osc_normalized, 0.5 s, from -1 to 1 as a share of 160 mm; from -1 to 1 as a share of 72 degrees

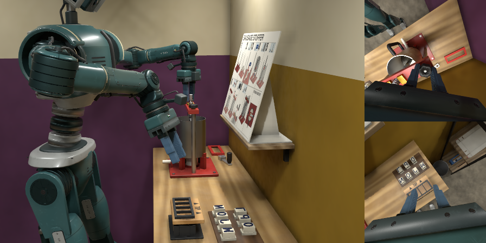R 392 -266 1026, 41 -10 -91, -23 -97 0, 40. L 370 405 1082, 0 -1 -100, 53 85 0, 28. Base. Camera 504 -1284 1326, -10 98 -20, 100 9 -1

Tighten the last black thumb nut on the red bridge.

[0.000, 0.000, 0.000, 0.000, 0.000, 0.000, 0.26, 0.000, 0.002, 0.000, 0.000, 0.001, -0.592, 0.54, 0.000, 0.000, 0.000]
